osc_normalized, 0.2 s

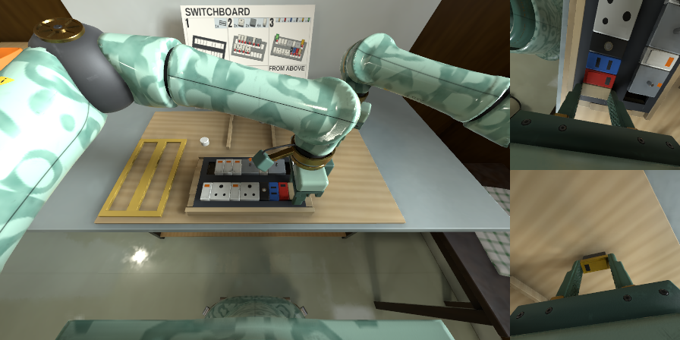R 584 -219 841, 0 0 -100, -46 -89 0, 44. L 407 -94 850, 0 -1 -100, 100 0 0, 44. Base. Head 0 54. Camera 216 0 1197, 58 0 -81, 0 -100 0

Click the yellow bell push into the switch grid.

[0.000, 0.000, 0.000, 0.000, 0.000, 0.000, 0.37, 0.000, 0.000, 0.000, 0.000, 0.000, 0.000, 0.02, 0.000, 0.000, 0.000, 0.000, 0.000]
